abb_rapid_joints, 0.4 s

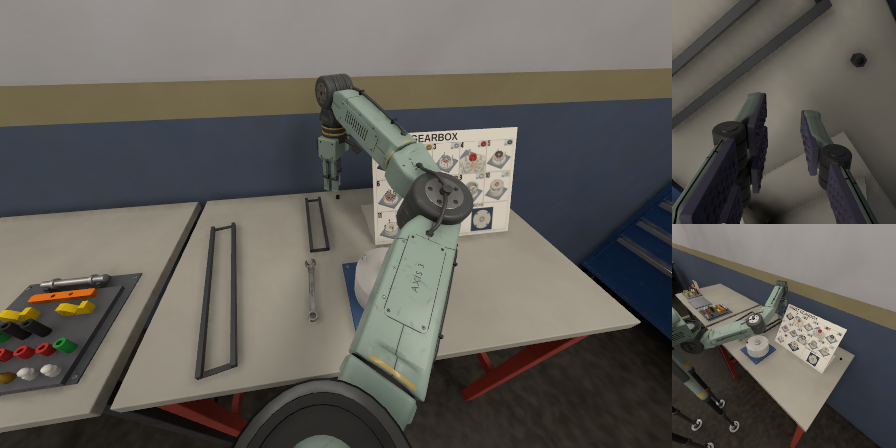R joints 42 102 -77 66 97 -107 -28, 831 -90 118, -1 1 -100, 81 -58 -1, 24. Torso joints 612. Base. Head -8 42. Camera 238 -12 489, 73 -10 -67, -14 -99 0
MoveAbsJ [42.1,102.2,-76.7,65.6,96.6,-107.2,-28.5], vmax, fine, tool0;
g_MoveTo 24.4;
Set_torso [612.4];
Set_base [0.0,0.0,0.0];
Set_head [-8.0,42.1];

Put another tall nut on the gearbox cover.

MoveAbsJ [29.6,99.6,-81.4,39.4,89.2,-102.5,-80.3], vmax, fine, tool0;
Set_base [0.0,0.1,0.0];
